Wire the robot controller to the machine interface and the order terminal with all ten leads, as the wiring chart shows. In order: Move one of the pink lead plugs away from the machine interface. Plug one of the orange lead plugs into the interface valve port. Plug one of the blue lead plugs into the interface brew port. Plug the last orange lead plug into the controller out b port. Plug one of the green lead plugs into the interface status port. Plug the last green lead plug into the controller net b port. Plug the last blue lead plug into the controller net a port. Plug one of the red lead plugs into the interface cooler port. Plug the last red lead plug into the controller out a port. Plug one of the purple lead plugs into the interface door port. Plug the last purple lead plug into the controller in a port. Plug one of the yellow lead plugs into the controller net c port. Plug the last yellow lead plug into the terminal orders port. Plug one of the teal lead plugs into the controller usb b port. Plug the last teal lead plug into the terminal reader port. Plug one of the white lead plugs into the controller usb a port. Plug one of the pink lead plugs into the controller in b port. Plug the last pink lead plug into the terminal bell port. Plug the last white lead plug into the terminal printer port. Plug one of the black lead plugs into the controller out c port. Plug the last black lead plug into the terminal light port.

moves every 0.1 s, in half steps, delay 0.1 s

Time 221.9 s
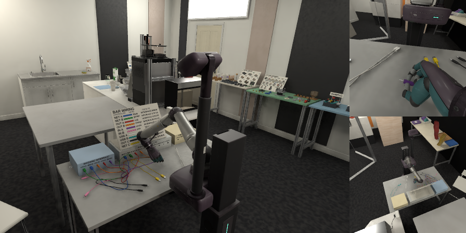C521 R483717605544585528551502414001t517534606i519555608m506545563r490543556l478542551e504618585

R467484520513434501500
R469486519509432504500
R474486519507430508500
R477486516505430509500
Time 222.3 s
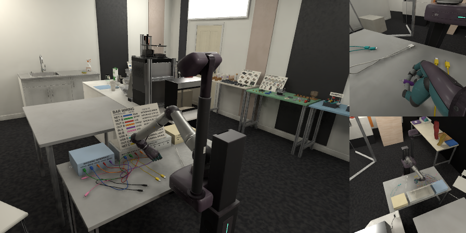C521 R476714610527583549581508442001t517534606i519555608m506545563r490543556l478542551e501612579

R479488517504430511500t501510495i501491495
R480490515502430510500t501509495m500500499
R480492519499430511500
R479490521498430510500t501511494i502490494
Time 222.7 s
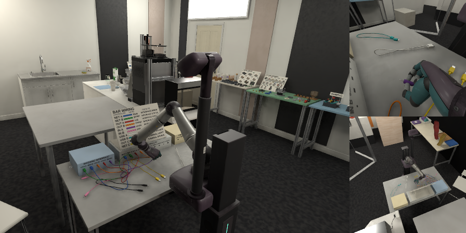C521 R470713613498582557597514482001t517534606i519555608m506545563r490543556l478542551e504603576

R479490526495430511500t501510495i502491495
R478492527493432510500t501509495
R477494531491432509500t501511494i502490494
R473498534489434506500t502512494i502488493
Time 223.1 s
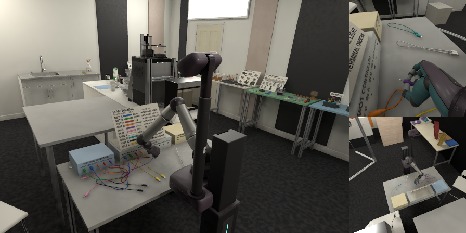C521 R465711617471583547595520523001t517534606i519555608m506545562r490543556l478542551e512597575

R472506542486442502500t502514492i503487491
R471514548481454498500t502516491i503485490
R475518546482470496500t502517490i503484489
R477518536485482495500t502516491i503485490
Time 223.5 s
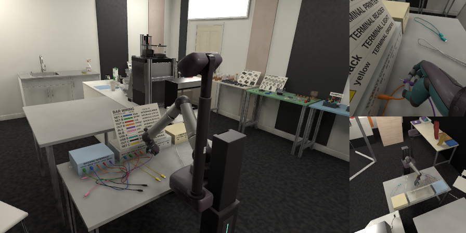C521 R459713624457587526582525552000t518535606i519555608m506545562r490543556l478542551e518599580

R486512520491492496500t502514492i503487491
Rt501509495i501491494m500501500l500500499
Rt501508496i502492495
hold
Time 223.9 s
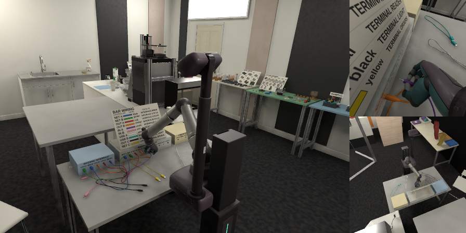C521 R456715628458589519580526555001t518535606i519555608m506545562r490543556l478542551e518602582

hold
R503498499
hold
R500498500498498499500
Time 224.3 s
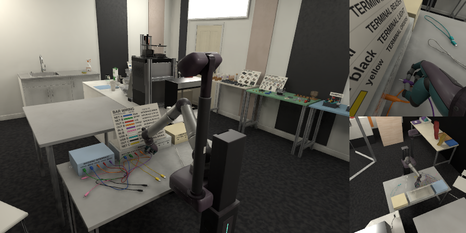C521 R456715627458589519580526554001t518534606i521555608m506546562r490543556l478542550e518602582

R494500504494494495500
R488502508490492493500
R486502511490492493500
R487502514
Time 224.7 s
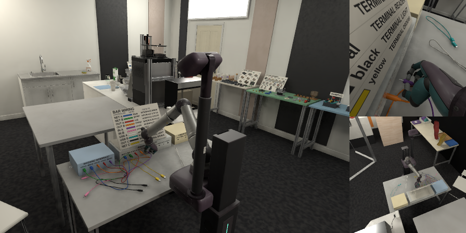C521 R454716628460591514579526556001t518534606i521555608m506546562r490543556l478542550e517604583

R490500513497498497500
R490498511
R491498509
R494498508
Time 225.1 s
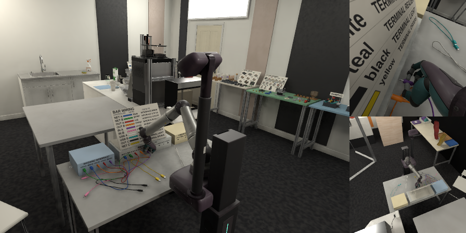C521 R452716630462592512578525557001t518534606i521555608m506546562r490543556l478542550e516607584

Ri499491495l501500501
Rt502511494i500489493
Rt502512493i501488492
Rt502510495i502490494
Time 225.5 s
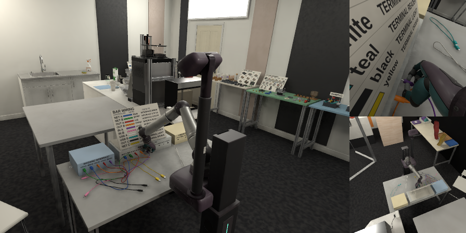C521 R452716631462592512578525557001t518535606i519555608m506546562r490543556l478542551e516607584

Rt502512494i502488493
R499498502t503518490i504483488m500499501
R497498505500502500500t504522486i505479484
R493496506500506500500t503523484i504478482
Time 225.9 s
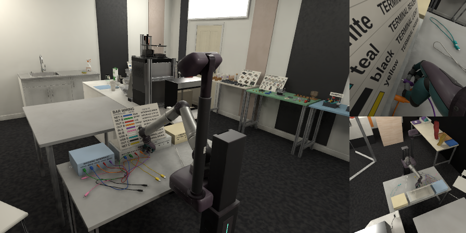C521 R452716631462592512578525557000t518535606i519555608m506545563r490543556l478542551e516607584

R492496507t504524484i506477483
R490496508502506501500
R489496510501506503500
R488496512
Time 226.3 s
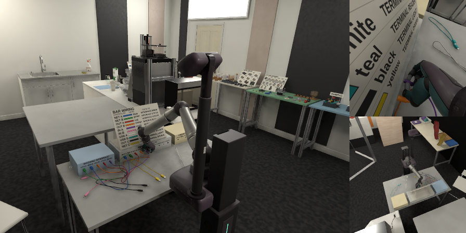C521 R451716632463592513580525554000t517536606i519555608m506545563r490543556l478542551e514608584

R487498514
R487498514
hold
hold
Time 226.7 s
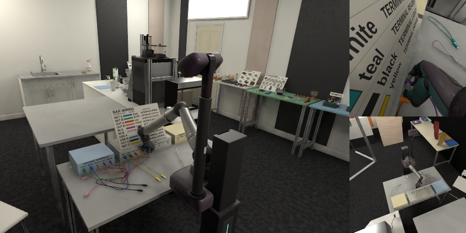C521 R450716633463592513581525553000t516536606i519556609m506545563r490543556l478542551e514609585

hold
R494498504500500500500
hold
hold
R502494492t503513493i503487492
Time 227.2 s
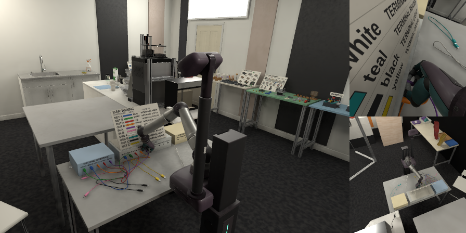C521 R450716633463592514581525553000t516536606i519556609m506545563r490543556l478542551e514609585

R511486481t500500501i500499500
R524464463500504500500t500498500i500502500
R538442442500510500500t499495500i500504499
R545428417503526499500t500493501i500506498m500499503r500499502l500499501
